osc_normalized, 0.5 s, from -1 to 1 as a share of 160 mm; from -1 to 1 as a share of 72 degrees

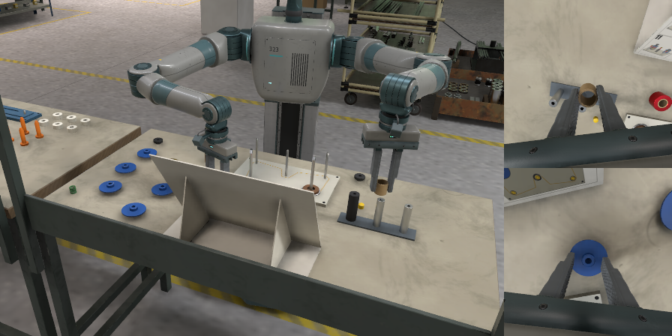R 631 -144 34, 0 0 -100, -53 -85 0, 48. L 759 329 180, 0 0 -100, 15 -99 0, 31. Base. Camera 1822 189 787, -86 -16 -48, -20 98 2

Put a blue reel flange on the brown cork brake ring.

[-0.002, -0.002, -0.015, 0.000, 0.002, -0.042, 0.75, 0.000, 0.000, 0.000, 0.000, 0.000, 0.000, 0.62, 0.000, 0.000, 0.000]
